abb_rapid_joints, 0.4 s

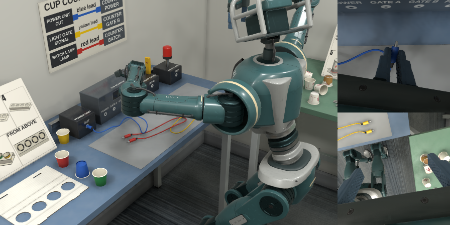R joints -4 125 35 100 -48 108 -150, 329 -351 354, 0 0 -100, 0 -100 0, 110. L joints 92 30 -94 87 79 -73 45, 577 115 67, 31 -8 -95, -24 -97 0, 11. Torso joints 316. Base. Camera -502 1324 940, 51 -71 -49, -82 -58 -2
T_ROB_R: MoveAbsJ [-3.5,125.0,35.3,100.1,-47.8,108.5,-150.3], vmax, fine, tool0;
T_ROB_R: g_MoveTo 110.0;
T_ROB_L: MoveAbsJ [92.2,30.4,-94.1,86.5,79.0,-73.4,44.6], vmax, fine, tool0;
T_ROB_L: g_MoveTo 10.9;
Set_torso [315.7];
Set_base [0.0,0.0,0.0];

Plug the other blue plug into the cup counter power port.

T_ROB_R: MoveAbsJ [-3.5,125.2,35.5,99.6,-47.6,108.7,-150.5], vmax, fine, tool0;
T_ROB_L: MoveAbsJ [91.1,33.0,-95.2,82.0,76.6,-73.2,50.5], vmax, fine, tool0;
T_ROB_L: g_MoveTo 0.0;
Set_torso [313.5];
Set_base [0.1,0.0,0.0];
